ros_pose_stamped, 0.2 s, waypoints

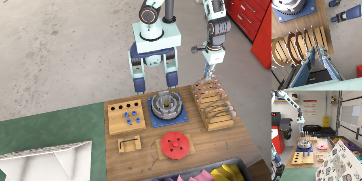R 399 216 154, 0 0 -100, -100 -1 0, 14. Base. Camera 1024 -134 903, -63 -2 -77, 13 98 -13
pose: {position: {x: 0.3985, y: 0.2162, z: 0.1536}, orientation: {x: -0.712, y: 0.703, z: 0.001, w: 0.001}}
gripper: {position: 0.0140}
base: {forward: 0.0000, left: 0.0000, turn_left: 0.000}

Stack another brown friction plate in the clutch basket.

pose: {position: {x: 0.3986, y: 0.2161, z: 0.1537}, orientation: {x: -0.712, y: 0.703, z: 0.001, w: 0.001}}
gripper: {position: 0.0000}
base: {forward: 0.0000, left: -0.0001, turn_left: 0.000}
